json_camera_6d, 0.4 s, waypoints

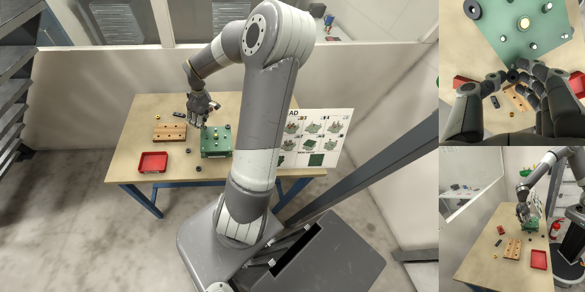R -87 -122 872, 0 57 82, -54 69 -48, 23, tips 0 -22 176, 30 17 177, 0 24 179, -30 18 177. Base. Head -36 55. Camera 795, 0 -57 -82
{"arm": {"position": [-0.087, -0.122, 0.872], "rotation": [0.841, 0.445, -0.308, -0.541, 0.687, -0.485], "gripper": 0.023, "thumb": [0.000, -0.022, 0.176], "index": [0.030, 0.017, 0.177], "middle": [0.000, 0.024, 0.179], "ring": [-0.030, 0.018, 0.177]}, "base": [0.000, 0.000, 0.000], "head": [-0.629, 0.960]}

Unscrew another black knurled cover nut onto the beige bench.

{"arm": {"position": [-0.106, -0.135, 0.879], "rotation": [0.193, 0.805, -0.561, -0.981, 0.156, -0.114], "gripper": 0.009, "thumb": [0.000, -0.017, 0.173], "index": [0.030, 0.017, 0.177], "middle": [0.000, 0.015, 0.177], "ring": [-0.030, 0.018, 0.177]}, "base": [0.000, 0.000, 0.000], "head": [-0.629, 0.960]}
